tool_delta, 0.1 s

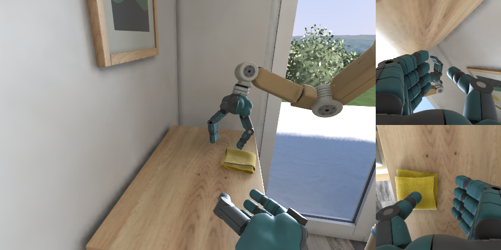R 154 376 779, -24 95 -21, -93 -16 33, 75, tips 0 -54 181, 43 48 184, 14 48 184, -14 48 184, -43 48 184. L 113 362 389, -24 21 95, -83 -55 -9, 40, tips 0 35 181, 43 -31 184, 14 -31 184, -14 -31 184, -43 -31 184. Camera 1423, 0 38 93, 100 0 0

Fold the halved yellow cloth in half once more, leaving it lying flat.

R507506466503498500499t500502500i500500500m500500500r500500500l500500500 L500500500500500500501t500500500i500500500m500500500r500500500l500500500
